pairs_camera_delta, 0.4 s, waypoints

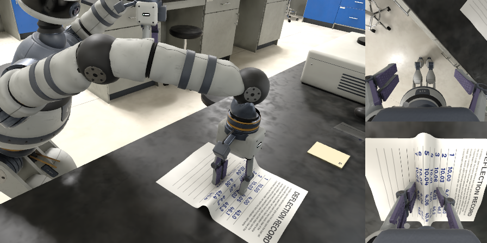R 109 131 654, -6 84 54, 78 37 -51, 48. L -96 -182 815, -6 84 53, 0 53 -85, 120. Camera 471, 6 -84 -53

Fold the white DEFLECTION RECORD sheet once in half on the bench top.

R: position x=-4 y=+5 z=-4 rotation rx=-0.3 ry=-0.1 rz=+0.0 grip=-19 | L: position x=+0 y=+0 z=+0
